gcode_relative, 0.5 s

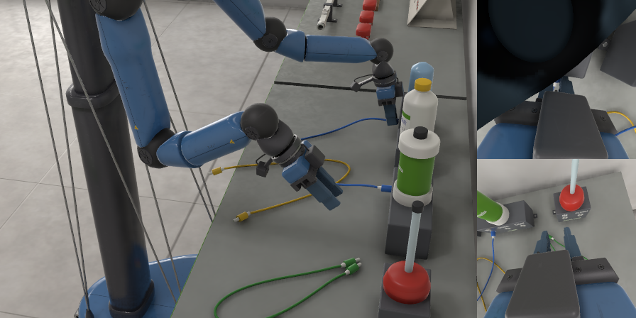R 556 -337 1056, 68 -1 -73, -1 -100 0, 30. L 654 341 857, 24 0 -97, 0 -100 0, 16. Base. Camera 662 -1459 1909, -22 80 -56, 97 24 -3

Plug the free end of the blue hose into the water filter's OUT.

T2 G91 G1 X-4.5 Y-0.2 Z-1.2 A0.1 B-0.1 C0.0 S0.0
M100 (base) 0.5 0.1 0.0
